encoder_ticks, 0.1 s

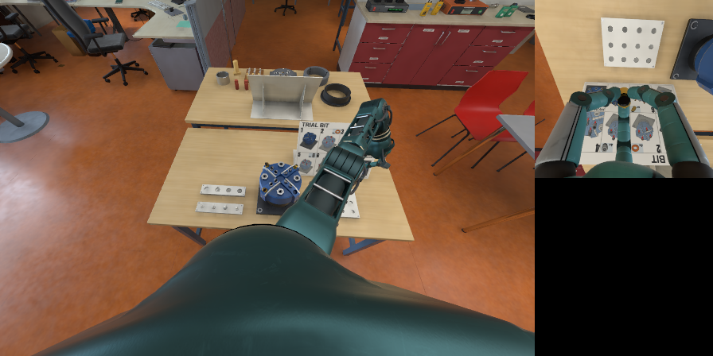R joints 40 65 32 -40 -93 -96, 494 -432 276, 1 0 -100, 60 80 1, 14, tips 0 -14 152, 13 8 152, -14 8 152. Torso joints 747. Camera 99 -7 867, 52 -5 -85, -9 -100 0
2499,2788,2415,1598,986,951,14,0,-14,152,13,8,152,-14,8,152,747

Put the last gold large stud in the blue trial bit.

2507,2770,2440,1624,974,1022,0,0,-4,147,0,0,145,0,0,144,747
